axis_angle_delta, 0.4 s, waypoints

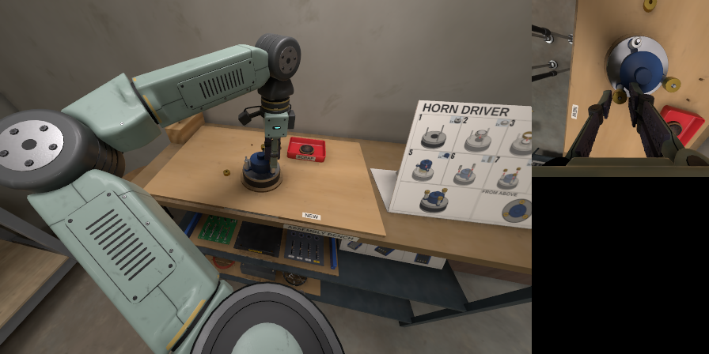R 638 -13 116, 0 0 -100, 100 9 0, 27. Base. Camera 238 1 437, 71 1 -70, 2 -100 0

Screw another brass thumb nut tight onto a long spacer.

position: 0.0 0.0 0.0; rotation: 0.31 -0.34 0.89 0.1; gripper: 1.1
base: 0.0 0.0 0.0
